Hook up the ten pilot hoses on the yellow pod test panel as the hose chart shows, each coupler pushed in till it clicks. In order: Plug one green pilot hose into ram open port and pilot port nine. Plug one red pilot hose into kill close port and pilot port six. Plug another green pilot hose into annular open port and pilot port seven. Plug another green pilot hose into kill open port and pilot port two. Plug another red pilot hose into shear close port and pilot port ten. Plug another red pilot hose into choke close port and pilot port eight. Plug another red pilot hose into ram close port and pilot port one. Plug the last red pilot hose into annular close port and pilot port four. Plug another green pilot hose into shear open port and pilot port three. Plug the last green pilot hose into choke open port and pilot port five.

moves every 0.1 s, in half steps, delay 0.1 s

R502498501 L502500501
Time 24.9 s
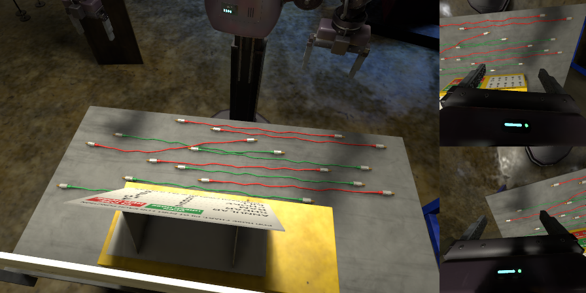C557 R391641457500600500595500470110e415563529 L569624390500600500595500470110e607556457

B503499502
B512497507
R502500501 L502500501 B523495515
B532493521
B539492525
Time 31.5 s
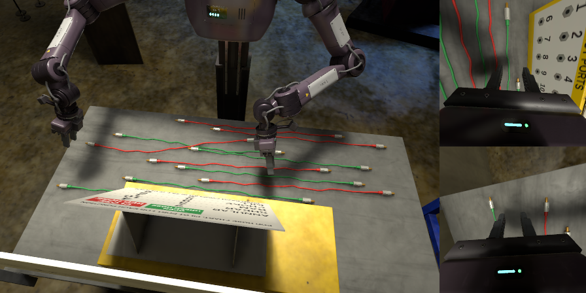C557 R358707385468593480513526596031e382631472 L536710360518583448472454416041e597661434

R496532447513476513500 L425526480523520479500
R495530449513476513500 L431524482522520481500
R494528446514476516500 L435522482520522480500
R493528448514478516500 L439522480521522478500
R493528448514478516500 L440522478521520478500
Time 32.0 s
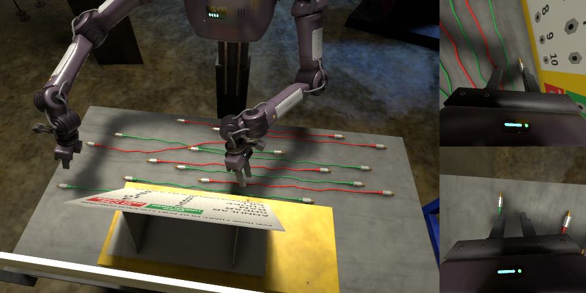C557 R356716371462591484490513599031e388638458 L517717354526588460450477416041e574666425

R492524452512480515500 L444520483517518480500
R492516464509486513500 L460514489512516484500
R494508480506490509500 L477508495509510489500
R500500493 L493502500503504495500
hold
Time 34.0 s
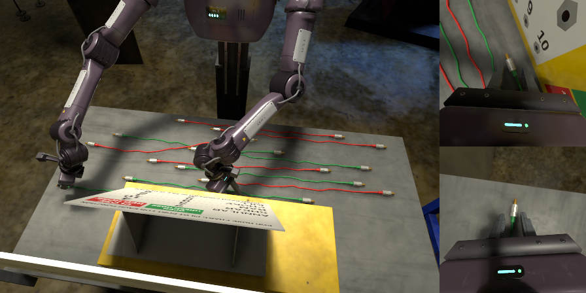C557 R350730358445583497494500600031e404642434 L512730342548583471447500415038e551655409

R493532507 L512528503
R496526507 L510524504
R500512504 L505514503
R500500507 L502496504
hold
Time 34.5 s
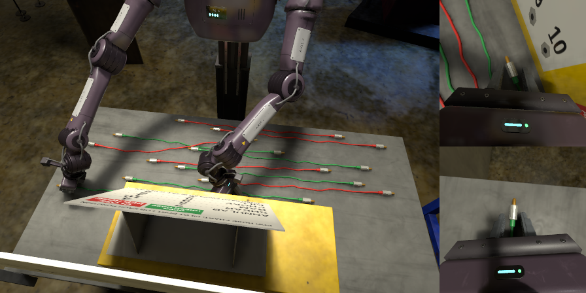C557 R349735359444583497495500600031e408642430 L514736341548582470447500415037e550654409

hold
hold
L502496504
R503496507
R502498508 L503500502
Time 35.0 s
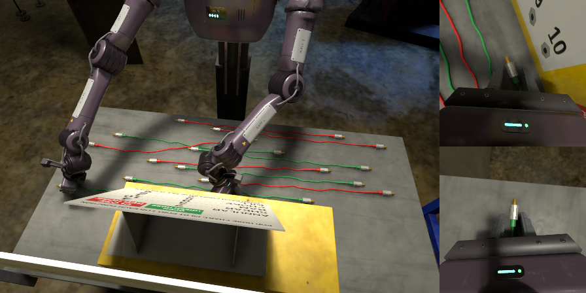C557 R349736359444583498495500600031e408642430 L514735342548582470447500415038e551654409

R500500507 L503502502
R500502507500502500500 L503502502
L502504501
hold
hold
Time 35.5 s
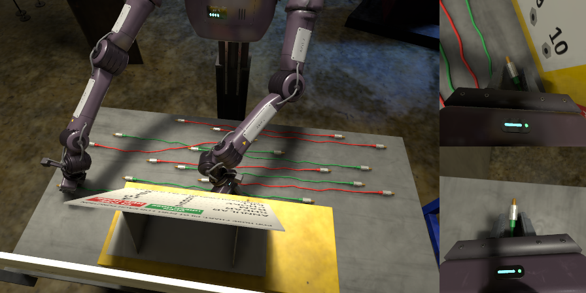C557 R349736359444583497496500600031e409642429 L514736342548582470447500415037e550654409

hold
R500502507500500500469 L503504502500500500463
hold
hold
hold
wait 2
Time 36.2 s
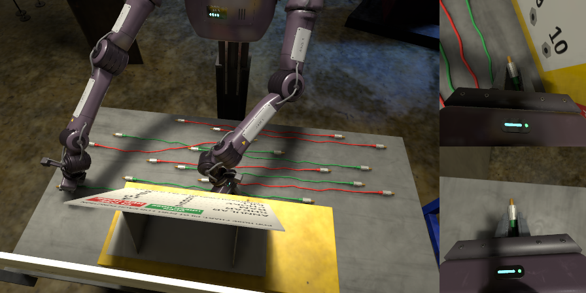C557 R348736359444583498496500600017e409642429 L514736342548582470447500415019e550654409

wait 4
R503498502
hold
hold
R502498504
R503496502
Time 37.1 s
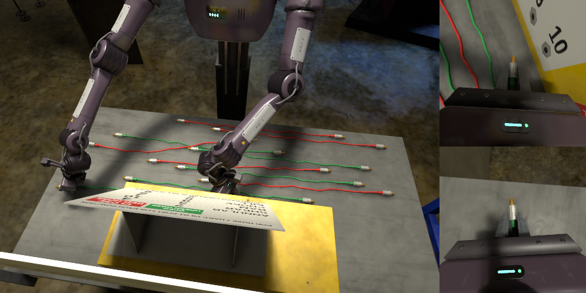C557 R349736359444583498496500600016e409642429 L514736342549582470447500415017e550654409

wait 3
R502496504500500500510
R502496504500500500509
hold
hold
R504496505
hold
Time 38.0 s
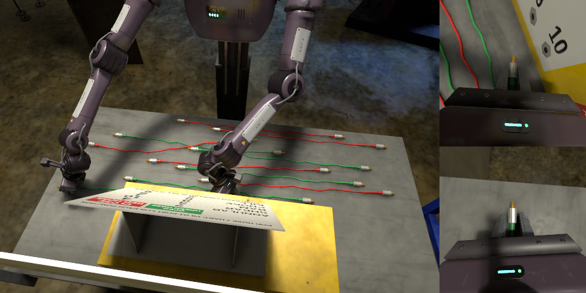C557 R348736359444583498496500600025e409642429 L514736342549582470447500415017e550654409

hold
R498496503
R492496505
R494500506
R498502506
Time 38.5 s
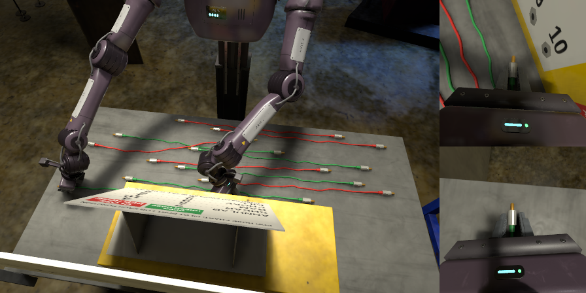C557 R347736359444583498496500600025e410641428 L514736342548582470447500415017e550654409

hold
hold
R500502507499500502475
hold
hold
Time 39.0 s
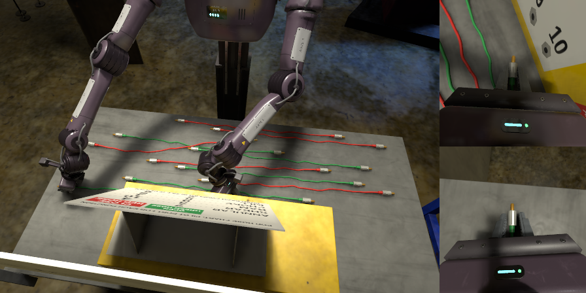C557 R347736359444583497496500600025e410641428 L514736342548582470447500415017e550654409

hold
hold
hold
hold
hold
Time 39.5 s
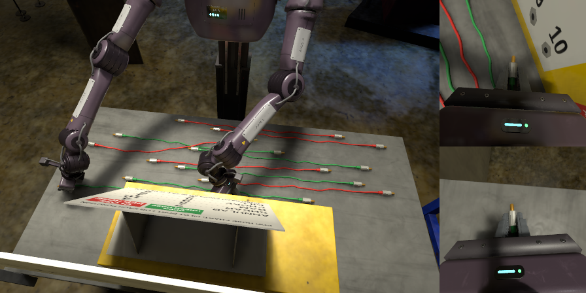C557 R347736359443582498496500600016e409641428 L514736342548582470447500415017e550654409

hold
R510488514500498500500 L510488511
R519472526500496500500e444498554 L515474521
R525458539500496500500 L520460532500502500500
R538448548501494498500 L530450543500504500500
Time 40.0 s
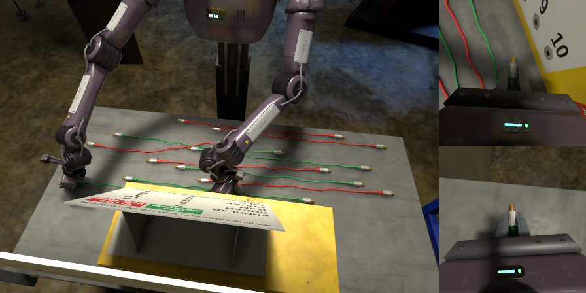C557 R350731363443582496493500600017e399641439 L516731345548582470447500415017e557658412

R548444555501492498500 L541446547500504500500
R561450560500488500500 L552454552500506500500
R574464566500486500500 L560468558500508500500
R582478569500486500500 L570480561501508498500
R585486568502486501500 L578488559501506498500
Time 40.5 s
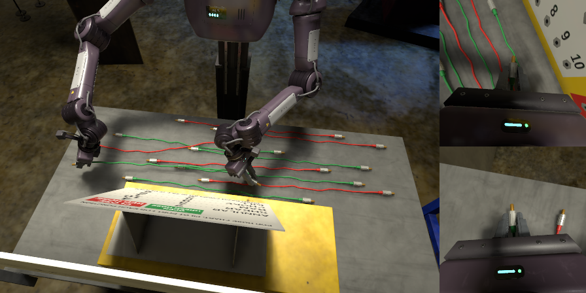C557 R367721379445582489482501598017e388639460 L530720360545583467441499419017e574667428

R589492564502484501500 L582494557501506498500
R593494562501484498500 L583494556500506500500
R594494560501484498500 L584494554500508500500
R594494560500484500500 L584496551500508500500
R598496555500484500500 L580496549501508498500
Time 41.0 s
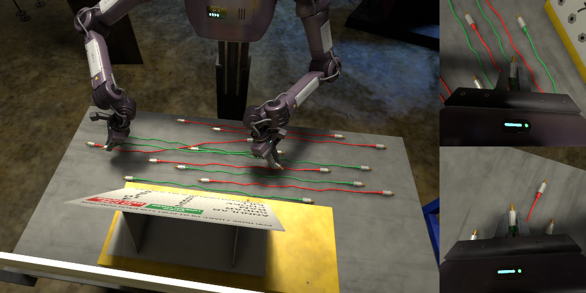C557 R390719394447583482468500595017e386638469 L551719373543583464436499423017e592667443

R601496550500482500500 L577496547501508498500
R603494540502478501500e529550514 L568496539500512500500
R605490529502474501500e546566529 L554494530500516500500
R601482505500470500500e548562528 L525494513500520500500
R593474484500466500500e539544513 L493494496500526500500
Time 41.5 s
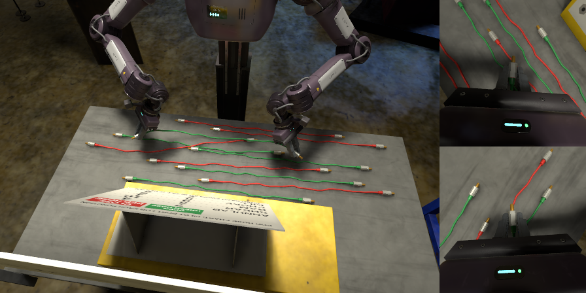C557 R418717405452583471449500586017e392648475 L568717383539582459427500431017e614654451

R581464462500464500500e530532498 L466492476500530500500
R573456449498462499500e524524489 L450492463500534500500
R565454439498462499500e523522479 L441494455500536500500
R556454434500464500500e526524471 L439494451500536500500
R553460432500464500500e522514457 L437494446502538501500
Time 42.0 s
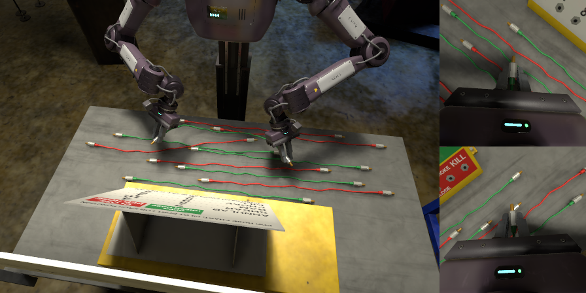C557 R438707391464583457423500563017e402658475 L557716374525582449410500457017e618643434

R551468428498464499500e511502438 L438494444502538501500
R553480425498464499500e498486421 L441496441499538502500
R558490423500466500500e490472411 L442502439499538502500
R562494418500468500500e493464410 L441510436499536502500
R564496415498468499500e503466417 L442518435499534502500
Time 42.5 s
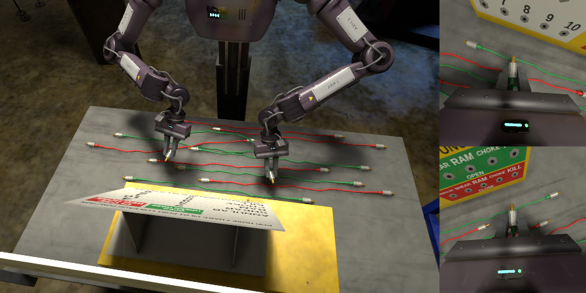C557 R453701370480583447406499535017e405657458 L540716358505583444400500491017e613637419

R553500410499470497500 L448522429500530500500
R536502407499474497500 L459520424500526500500
R516508427498484499500 L473518438499516502500
R501514458 L487514461
R498512485 L495506485
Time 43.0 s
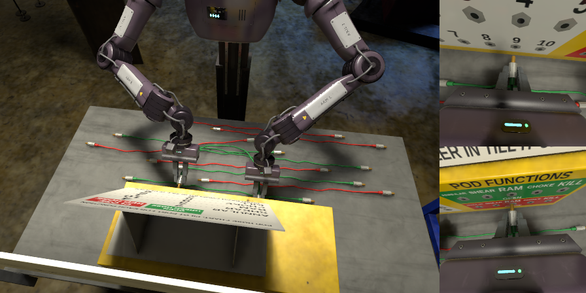C557 R463704346492583444401500514017e408649438 L529723338492582444401500513017e602638409

L499498502500500500500
hold
L501500503
hold
hold
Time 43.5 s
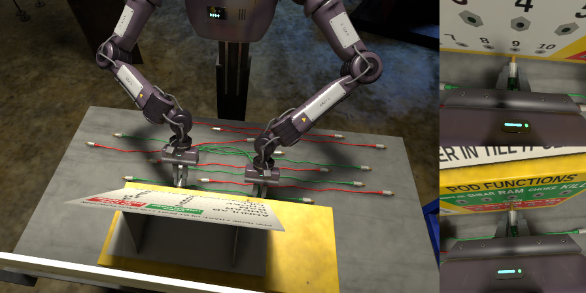C557 R463704346492582444401500514017e408649438 L529723338492582444401500514017e602638409

R499498502 L499498502
R496498502
hold
hold
L499498502
hold
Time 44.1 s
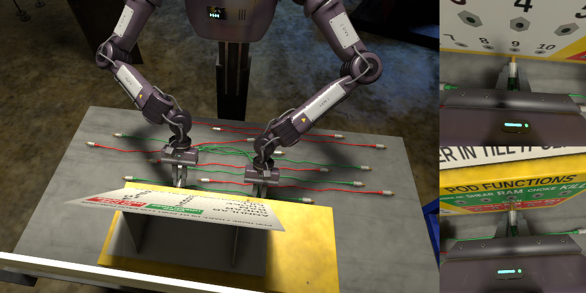C557 R463704346492582444401500514017e408649438 L529723338492582444401500513017e602638409

R499498497 L498498499
R499496487 L496496488
R496496481 L495496478
R495498478 L496496476
R496498483 L496498483
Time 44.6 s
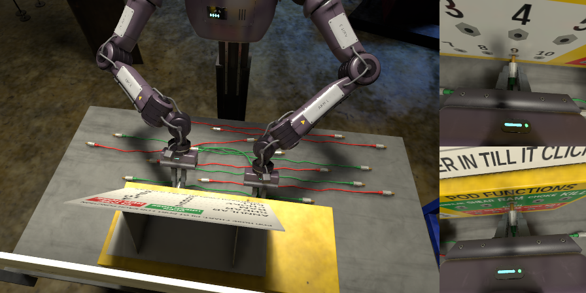C557 R462704342492582444401500514017e409648436 L528723334492583444401500513017e600638408

R498498492
hold
L499498494
hold
R499498494 L498498492
R499498487 L497498486
